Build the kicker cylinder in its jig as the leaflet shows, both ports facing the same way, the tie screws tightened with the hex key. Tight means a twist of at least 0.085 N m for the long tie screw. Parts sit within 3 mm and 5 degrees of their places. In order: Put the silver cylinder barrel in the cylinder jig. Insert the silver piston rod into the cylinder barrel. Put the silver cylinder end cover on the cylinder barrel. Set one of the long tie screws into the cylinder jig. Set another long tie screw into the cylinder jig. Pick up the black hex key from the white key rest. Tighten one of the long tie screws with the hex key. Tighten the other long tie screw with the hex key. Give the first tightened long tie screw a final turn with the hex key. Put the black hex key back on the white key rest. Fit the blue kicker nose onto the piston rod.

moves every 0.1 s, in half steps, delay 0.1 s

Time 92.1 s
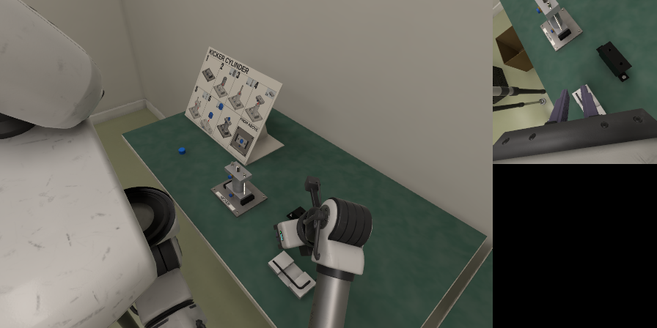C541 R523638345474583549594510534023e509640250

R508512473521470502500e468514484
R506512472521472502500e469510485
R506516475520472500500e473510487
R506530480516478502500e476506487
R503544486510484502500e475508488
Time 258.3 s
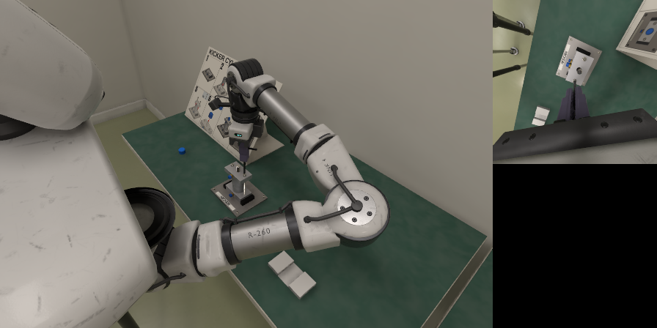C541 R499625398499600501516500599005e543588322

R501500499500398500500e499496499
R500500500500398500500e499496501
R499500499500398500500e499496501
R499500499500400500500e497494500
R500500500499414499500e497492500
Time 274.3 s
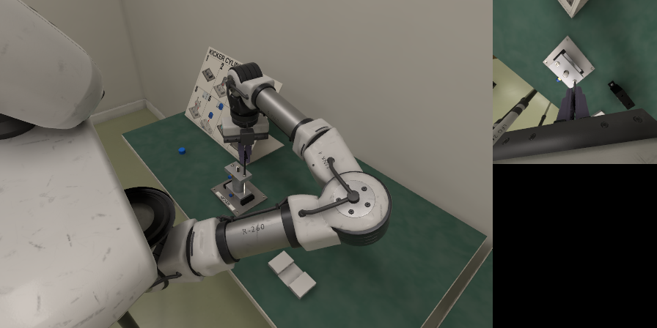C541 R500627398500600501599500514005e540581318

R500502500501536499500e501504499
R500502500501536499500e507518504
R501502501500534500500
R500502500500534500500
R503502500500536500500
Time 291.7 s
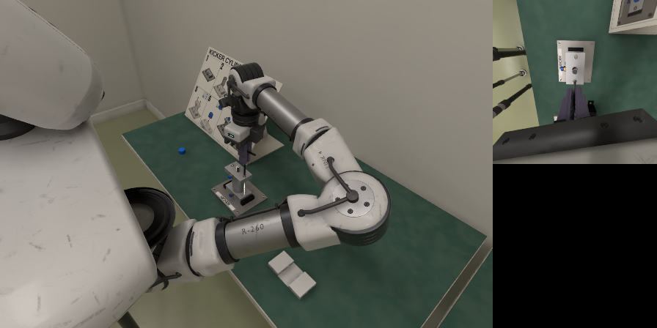C541 R500628398499600500560500580005e540580318

hold
R501500499500508500500
R501500499500518500500
R501500499500522500500e503508503
R500502500499522499500e511524512
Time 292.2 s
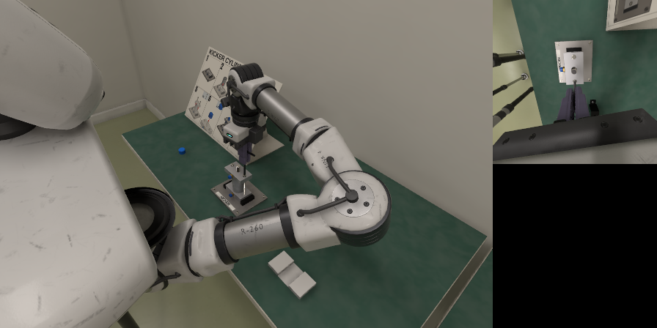C541 R500628398499600501566500575005e540579317

R500502500499522499500
R500502500500522500500
R500500500500522500500
R500500500500522500500
R500500500500522500500
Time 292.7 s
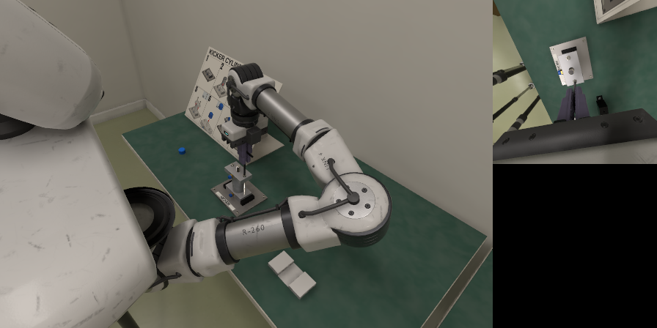C541 R500628398499600501580500560005e540580318

R500500500500520500500
R500500500500520500500e504510504
R501500499500522500500e510526510
R501500499500522500500
R503500500500522500500
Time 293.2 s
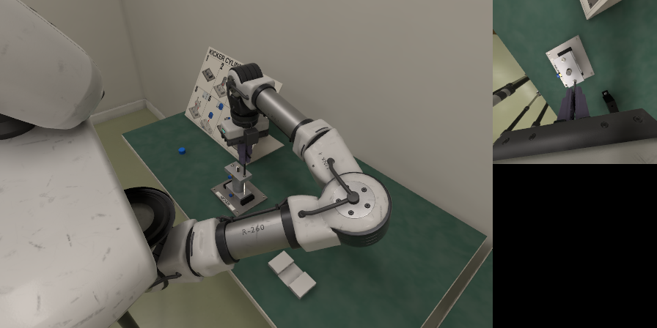C541 R500628398500600501591500542005e541581318

R501500501499522499500
R501502501499522499500
R500500500499522499500
R500500500501522499500e497496497
R500500500501520499500e506512503
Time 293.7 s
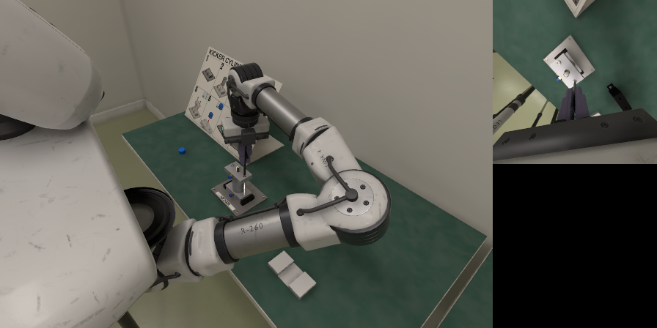C541 R500628398500600500598500522005e540579317

R500500500500520500500e510522507
R501500499500522500500
R503500500500522500500
R503500500500522500500
R501500501499522499500
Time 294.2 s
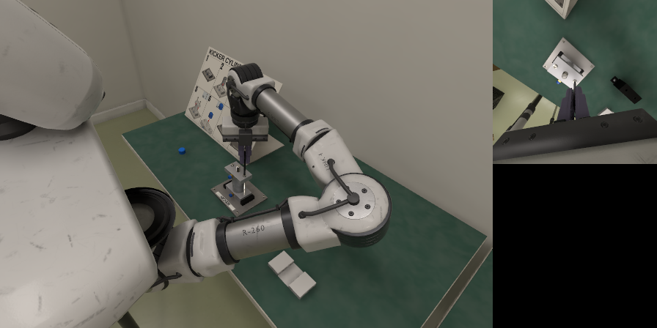C541 R500628398500600501600500502005e540581318

R500502500499522499500
R500502500501522499500e499496499
R500502500501522499500e506512503
R500502500500522500500e510524510
R501500501500522500500
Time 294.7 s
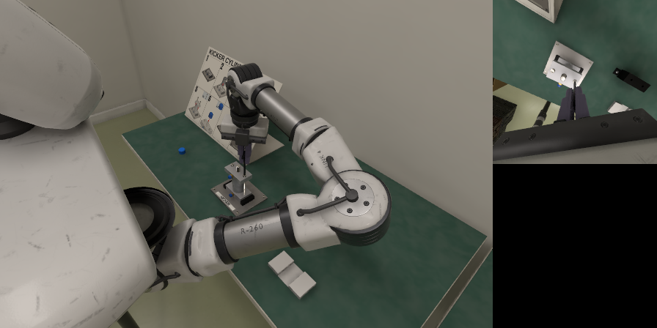C541 R500628398500600501598500481005e540580317

R501500501500520500500
R501502501500522500500
R500502500501522499500
R500502500501522499500
R501502501500522500500e497496500
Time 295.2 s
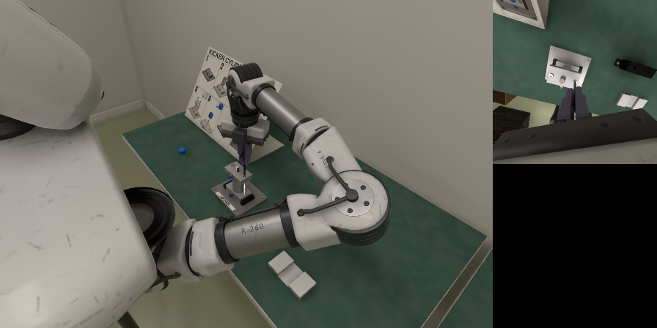C541 R500628398500600501592500462005e540579317

R501502501500522500500e506512506
R501502501500520500500e510522507
R500502500501516499500
R500502500501512499500
R501502501500508500500e501502501
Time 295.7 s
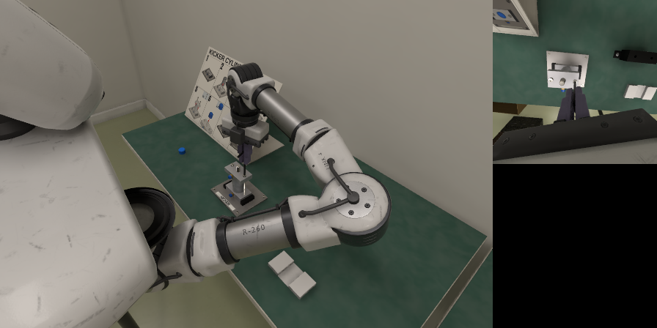C541 R500628398500600501584500445005e541581318

R503500500500508500500e500502503
R503500500500508500500
R500500500501508499500
R500500500500508497500
R500500500500498500500
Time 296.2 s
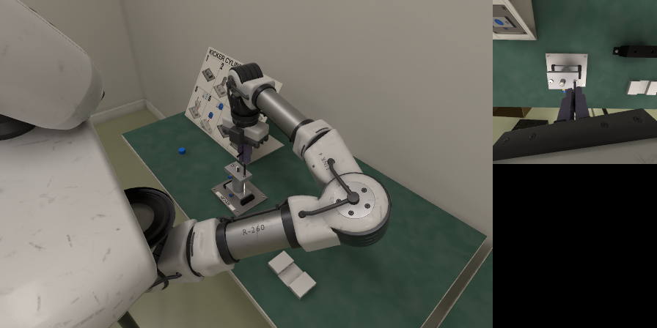C541 R500628398500600501580500439005e541581318

hold
hold
hold
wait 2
R500500500500504500500
hold
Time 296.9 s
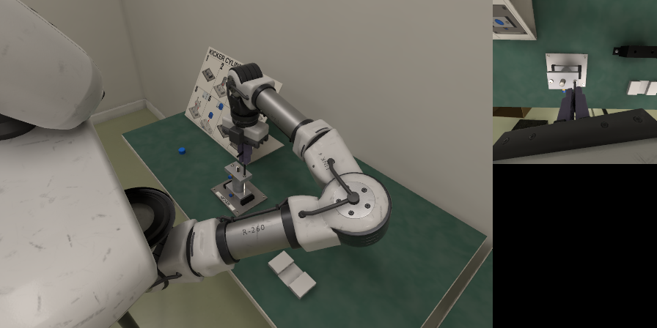C541 R500628398500600501580500440005e541581318

R500500500500506500500
R500500500500506500500
R500500500500506500500
hold
hold
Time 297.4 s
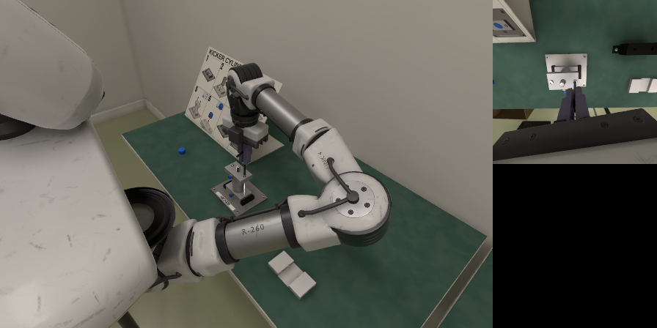C541 R500628398500600501577500437005e540580318

R500498500500502500500
R500498500500504500500
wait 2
R500498500500502500500
hold
R500498500500502500500
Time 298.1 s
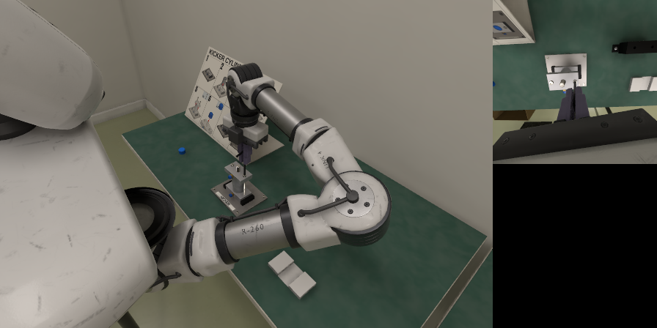C541 R500628398500600501576500435005e540580318

hold
R500498500500504500500
hold
R500498500500504500500
R500498500500504500500
R500500500500504500500
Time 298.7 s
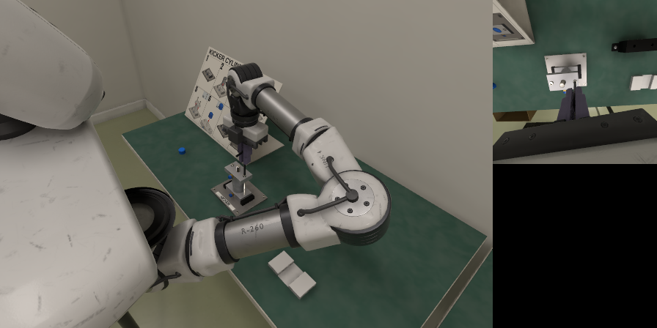C541 R500628398500600501574500433005e540580317

R500500500500504500500
hold
hold
R500500500500502500500
R501500499500504500500
hold
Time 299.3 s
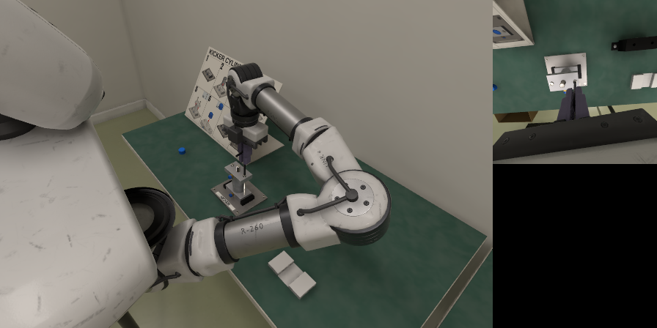C541 R500628398500600501573500431005e540579317

hold
hold
R500498500500504500500
hold
hold
R500500500499504499500
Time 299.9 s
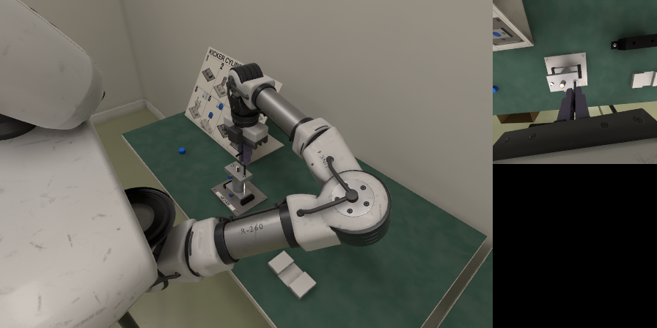C541 R500628398500600501571501430005e540579317

hold
R500500500500506500500
R500500500500506500500
R501500499500504500500
R500500500500500500500
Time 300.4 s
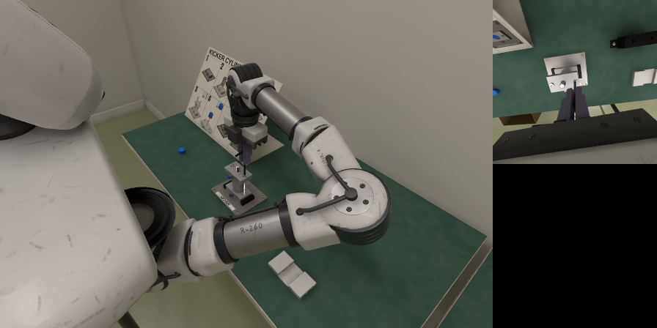C541 R500628398500600501569501427005e539578317

hold
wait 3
R500500500500496500500
R500500500500490500500
R500494500500492500500
R500490500500496500500
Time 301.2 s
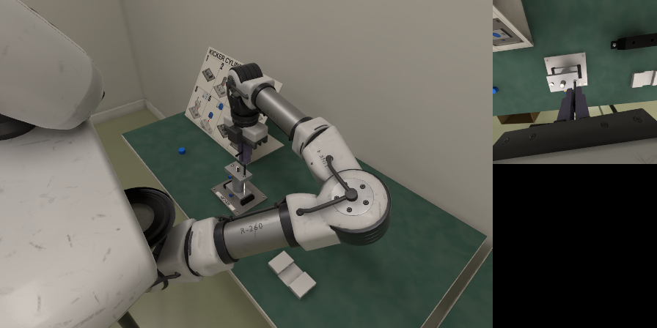C541 R500628398500600501572501430005e540579317

R500482500500496500500
R500478500500494500500
R500476500500482500500
R500474500500470500500
R499480501500464500500
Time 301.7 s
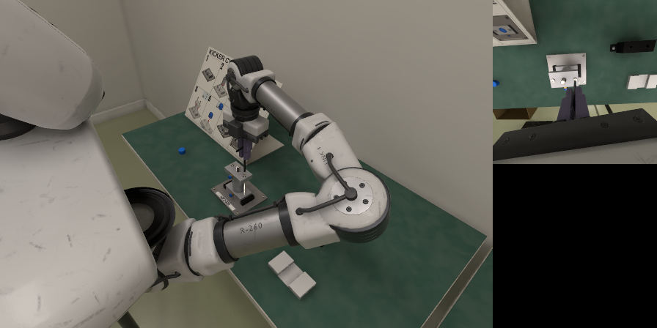C541 R500623398500600501577501437005e539578318

R494488506500462500500
R490494513500462500500
R485498520500462500500
R481500524500462500500
R480500525500462500500
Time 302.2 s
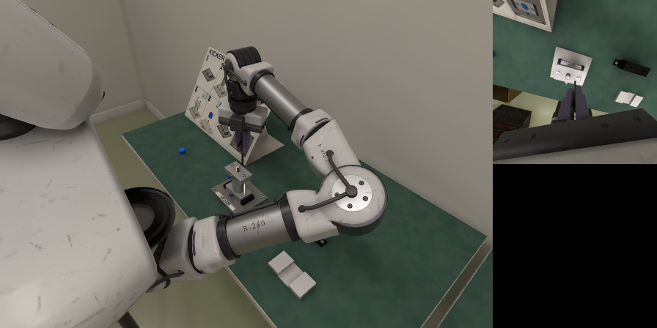C541 R498620401500600501595501467005e541581323

R480500525500462500500
R480500525500462500500
R481500524500462500500
R484500518500462500500
R488504511500462500500
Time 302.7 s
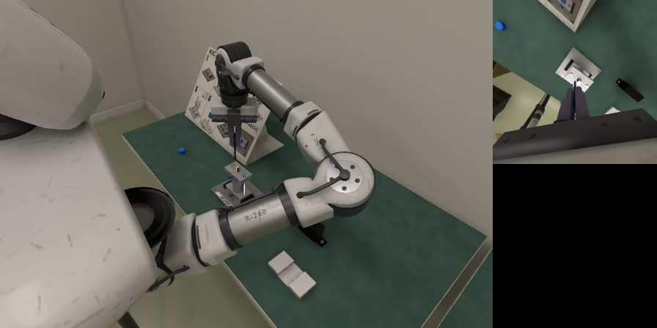C541 R492620407499600500600501503005e540584334

R491508508500462500500e501506510
R497514506500464500500e499496501
R499518501500464500500e501506501
R500520500501462501500e506520503
R500518500500462500500e506518503
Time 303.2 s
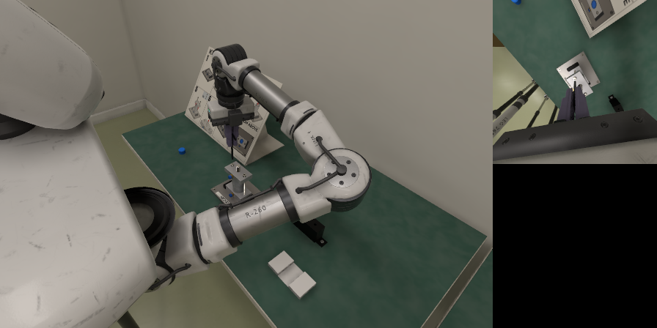C541 R491622409499600500592501538005e540586337

R500514500500462500500e499494496
R500508500500460500500e499490493
R500502500500450500500
R501502499500436500500e501504501
R500500500500420500500e500500500
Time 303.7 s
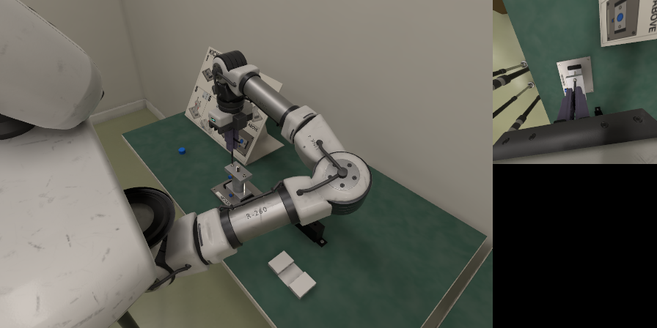C541 R491626410499600500570501571005e541588337

R499498499500408500500e499496499
R499500499500404500500e500502500
R500500500500402500500e500498500
R500500500500402500500e501502501
R500500500500402500500e500498500
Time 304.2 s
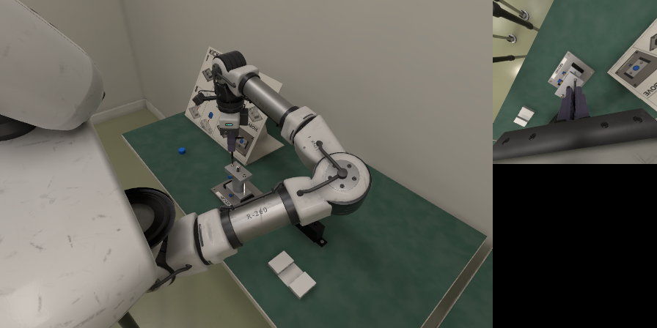C541 R490626409500600499493501600005e541587337

R500500500500402500500e500500500
R500500500500402500500e499496499
R500500500500402500500e498502504
R501500499500404500500e499500501
R500500500500418500500e497494500
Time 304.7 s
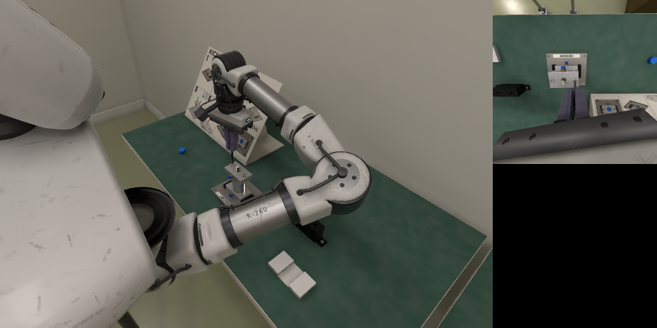C541 R490626409500600499416500554005e541587338

R500498500500436500500
R500498500500456500500
R501500501500472500500
R501500501500486500500
hold
